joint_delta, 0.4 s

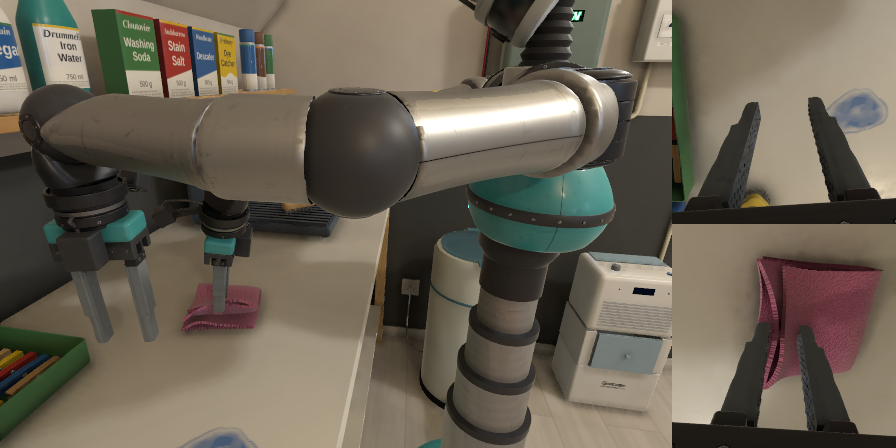R joints 80 -23 -93 37 69 -86 -134, 476 144 52, 21 -16 -97, 25 -95 21, 23. L joints 87 50 -84 65 -90 92 -64, 491 333 120, -2 -5 -100, -98 -20 3, 41. Torso joints 288. Camera 190 658 391, 17 -92 -35, -98 -19 1

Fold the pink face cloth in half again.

R528508537530515484512537
